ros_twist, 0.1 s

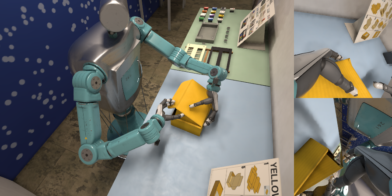R 449 -117 927, 67 68 -29, -72 69 -7, 73, tips 15 3 124, 20 93 125, 4 90 125. L 553 -88 884, -61 -69 -39, -72 27 64, 96, tips 15 12 123, 21 -104 125, 5 -109 124. Base. Camera 577 -598 1590, -33 57 -75, 91 39 -11

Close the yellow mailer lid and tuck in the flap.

right_twist: {linear: {x: 0.007, y: 0.003, z: 0.009}, angular: {x: -0.29, y: -0.42, z: 0.06}}
right_gripper: {position: 0.069}
right_thumb: {thumb_x: 0.000, thumb_y: 0.000, thumb_z: 0.000}
right_index: {index_x: 0.005, index_y: -0.010, index_z: -0.003}
right_middle: {middle_x: 0.000, middle_y: 0.000, middle_z: 0.000}
left_twist: {linear: {x: 0.000, y: 0.000, z: 0.000}, angular: {x: 0.00, y: 0.00, z: 0.00}}
left_gripper: {position: 0.096}
left_thumb: {thumb_x: 0.000, thumb_y: 0.000, thumb_z: 0.000}
left_index: {index_x: 0.000, index_y: 0.000, index_z: 0.000}
left_middle: {middle_x: 0.000, middle_y: 0.000, middle_z: 0.000}
cmd_vel: {linear: {x: 0.000, y: 0.000}, angular: {z: 0.00}}
